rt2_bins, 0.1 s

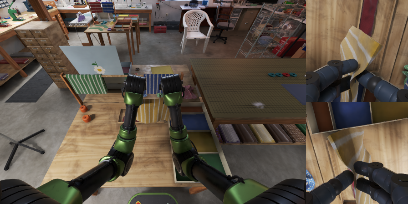R 598 -79 357, 17 -2 -99, -98 6 -17, 0, tips 0 -12 144, 12 4 146, -12 5 146. L 601 78 356, 17 1 -98, 98 7 17, 0, tips 0 7 144, 12 -7 146, -12 -8 145. Base. Head 0 48. Camera 114 1 881, 67 0 -74, 0 -100 0

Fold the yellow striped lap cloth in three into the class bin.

0 128 128 128 128 128 128 255 128 128 128 128 128 128 128 128 128 128 128 128 128 128 128 255 128 128 128 128 128 128 128 128 128 125 104 128 128 128
